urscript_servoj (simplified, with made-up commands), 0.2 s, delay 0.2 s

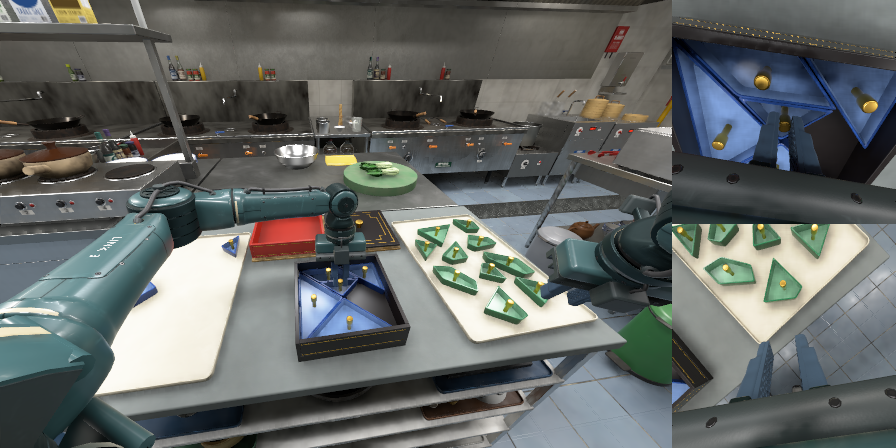R joints 108 55 -99 118 -100 79 -115, 476 -212 1019, 42 0 -91, 0 -100 0, 25. L joints 85 36 -93 84 95 -86 73, 498 169 883, -12 -6 -99, 42 -91 0, 12. Torso joints 369. Base. Head 21 33. Camera 112 32 1317, 78 30 -55, 36 -93 0
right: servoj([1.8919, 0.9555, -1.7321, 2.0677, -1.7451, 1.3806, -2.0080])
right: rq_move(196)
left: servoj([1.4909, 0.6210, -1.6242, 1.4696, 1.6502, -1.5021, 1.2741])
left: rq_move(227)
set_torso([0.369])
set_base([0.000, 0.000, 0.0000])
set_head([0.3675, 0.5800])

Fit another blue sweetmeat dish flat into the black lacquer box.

left: servoj([1.4911, 0.6152, -1.6240, 1.4662, 1.6497, -1.5019, 1.2851])
left: rq_move(254)
